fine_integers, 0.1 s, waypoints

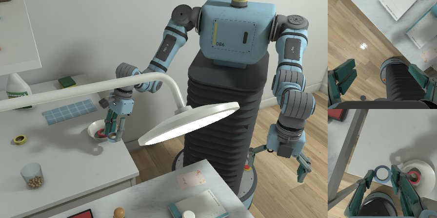R 497 -333 840, 31 -16 -94, -47 -88 0, 43. L 553 212 901, 0 0 -100, 0 -100 0, 120. Camera 1160 95 1507, -76 -27 -59, -33 94 0
49720,-33314,84049,29199,-7336,5313,4346,55269,21217,90121,31407,1,-36,12000

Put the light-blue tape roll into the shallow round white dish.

46817,-37322,84024,29229,-7357,5121,3375,55191,21231,90136,31418,2,-13,12000
